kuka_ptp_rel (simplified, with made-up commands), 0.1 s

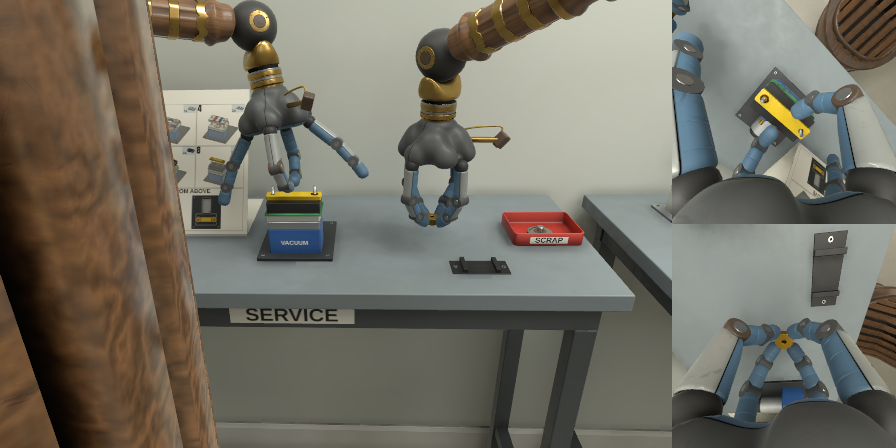R joints 68 94 -116 104 87 -63 -87, 615 -466 70, 0 -1 -100, -54 84 -1, 21, tips 0 -20 178, 20 -1 178, -1 20 177, -20 -1 178. L joints 2 82 -96 72 99 -76 58, 642 -213 126, -21 -18 -96, -96 20 17, 32, tips 0 26 162, 130 0 170, 0 -26 163, -130 0 170. Torso joints 416. Base. Camera -231 -221 465, 90 -7 -43, -9 -100 -2

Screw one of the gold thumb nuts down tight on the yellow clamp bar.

R: PTP_REL {A1 -0.18, A2 0.82, A3 0.53, A4 0.66, A5 0.67, A6 -0.30, A7 -3.43}
R: GRIP(6.3)
R: SET_index({index_x 0.1, index_y 1.2, index_z 0.0})
R: SET_ring({ring_x 0.1, ring_y -1.0, ring_z 0.0})
L: PTP_REL {A1 0.73, A2 1.05, A3 -0.08, A4 1.72, A5 -0.35, A6 -0.40, A7 2.84}
L: GRIP(35.5)
L: SET_index({index_x 3.3, index_y 0.0, index_z -2.8})
L: SET_ring({ring_x -2.6, ring_y 0.0, ring_z -1.7})
